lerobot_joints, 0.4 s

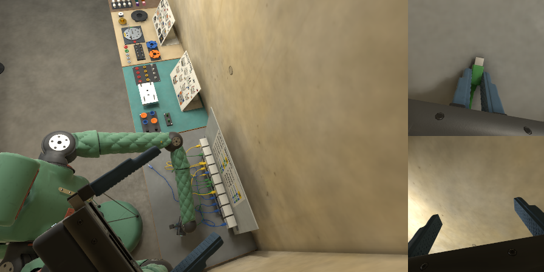R joints 113 1 0 83 42 -102 31, 635 -124 2211, 77 64 0, 59 -72 -36, 110. L joints 72 18 -112 90 90 -71 -116, 619 -40 868, -34 5 -94, 14 99 0, 15. Torso joints 931. Base. Camera 636 -172 2463, 9 45 -89, 100 -1 10
{"right_j1.pos": 112.9, "right_j2.pos": 1.1, "right_j3.pos": 0.1, "right_j4.pos": 83.1, "right_j5.pos": 41.7, "right_j6.pos": -101.9, "right_j7.pos": 31.0, "right_grip.pos": 100, "left_j1.pos": 71.7, "left_j2.pos": 18.1, "left_j3.pos": -111.7, "left_j4.pos": 89.7, "left_j5.pos": 90.0, "left_j6.pos": -71.3, "left_j7.pos": -116.1, "left_grip.pos": 13, "t1.pos": 931.4, "forward.pos": 0.0, "left.pos": 0.0, "turn_left.pos": 0.0}

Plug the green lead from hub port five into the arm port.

{"right_j1.pos": 112.9, "right_j2.pos": 1.1, "right_j3.pos": 0.1, "right_j4.pos": 83.1, "right_j5.pos": 41.7, "right_j6.pos": -101.9, "right_j7.pos": 31.0, "right_grip.pos": 100, "left_j1.pos": 73.8, "left_j2.pos": 19.0, "left_j3.pos": -109.8, "left_j4.pos": 91.1, "left_j5.pos": 91.8, "left_j6.pos": -73.7, "left_j7.pos": -115.5, "left_grip.pos": 0, "t1.pos": 931.5, "forward.pos": 0.0, "left.pos": 0.0, "turn_left.pos": 0.0}
